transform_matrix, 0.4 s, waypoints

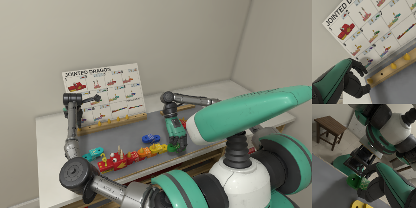R 443 -15 73, 0 2 -100, -100 -2 0, 33, tips 15 22 125, 24 71 125, 6 70 125, -10 42 56, -22 42 51. L 759 359 84, -1 0 -100, -100 -1 1, 31, tips 15 -24 124, 24 -69 125, 7 -69 125, -10 -40 66, -21 -39 60. Base. Camera -129 419 726, 75 -41 -53, -45 -89 6
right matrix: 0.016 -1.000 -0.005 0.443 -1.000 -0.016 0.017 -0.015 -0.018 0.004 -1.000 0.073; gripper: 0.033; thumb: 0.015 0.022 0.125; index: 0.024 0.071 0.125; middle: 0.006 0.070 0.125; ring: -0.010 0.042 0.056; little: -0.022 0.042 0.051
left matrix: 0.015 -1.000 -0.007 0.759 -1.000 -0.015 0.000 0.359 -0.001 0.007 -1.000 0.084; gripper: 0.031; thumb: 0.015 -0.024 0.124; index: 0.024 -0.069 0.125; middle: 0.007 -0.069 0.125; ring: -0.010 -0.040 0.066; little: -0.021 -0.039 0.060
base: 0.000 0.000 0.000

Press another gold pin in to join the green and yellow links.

right matrix: 0.029 -1.000 -0.011 0.466 -0.999 -0.029 0.023 -0.015 -0.024 0.011 -1.000 0.062; gripper: 0.018; thumb: 0.017 0.039 0.120; index: 0.023 0.063 0.123; middle: 0.005 0.062 0.122; ring: -0.011 0.043 0.056; little: -0.021 0.041 0.051
left matrix: 0.015 -1.000 -0.007 0.758 -1.000 -0.015 0.000 0.360 -0.001 0.007 -1.000 0.067; gripper: 0.022; thumb: 0.015 -0.028 0.124; index: 0.024 -0.064 0.125; middle: 0.007 -0.064 0.125; little: -0.021 -0.039 0.059
